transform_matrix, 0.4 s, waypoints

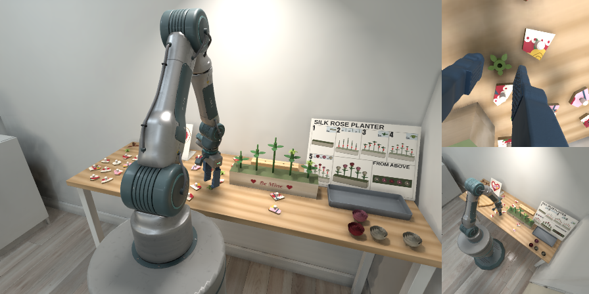R 456 22 43, 10 14 -98, 60 78 18, 44. Base. Camera -380 -281 600, 87 25 -41, 27 -96 -2
matrix: -0.794 0.600 0.104 0.456 0.609 0.781 0.141 0.022 0.003 0.175 -0.985 0.043; gripper: 0.044
base: 0.000 0.000 0.000

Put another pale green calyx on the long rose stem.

matrix: -0.788 0.606 0.105 0.454 0.615 0.776 0.140 0.023 0.004 0.175 -0.985 0.015; gripper: 0.038
